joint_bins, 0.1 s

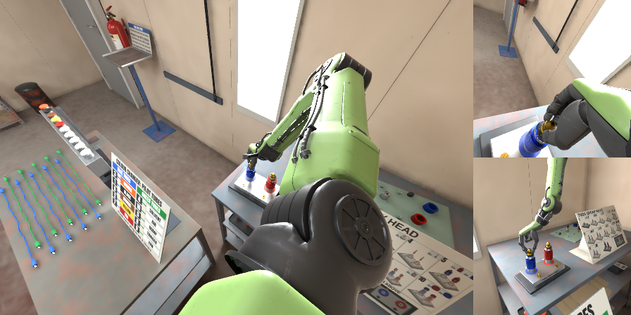R joints -65 104 104 -36 147, 363 -512 989, 7 8 -99, 69 -72 -1, 13, tips 14 31 124, 24 58 125, 6 59 125, -10 43 56. Torso joints 893. Base. Head -52 50. Camera 97 -62 1644, 39 -51 -77, -79 -61 0

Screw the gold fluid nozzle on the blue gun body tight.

129 127 128 128 127 0 128 125 129 128 129 129 128 130 129 128 128 128 128 128 128 128 128 128
